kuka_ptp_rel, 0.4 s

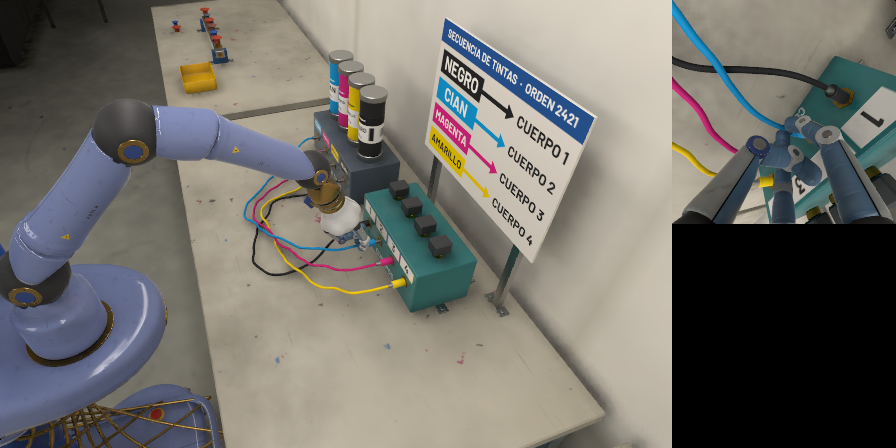R joints 8 36 13 90 -17 31 14, 672 13 927, 40 0 -91, 91 0 40, 16, tips 0 27 99, 9 4 148, -9 4 148. Torso joints 505. Camera 376 -669 1673, 25 69 -68, 94 -33 1

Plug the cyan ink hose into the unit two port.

PTP_REL {A1 0.13, A2 0.86, A3 0.18, A4 -1.95, A5 0.15, A6 1.12, A7 -0.49}
GRIP(12.8)
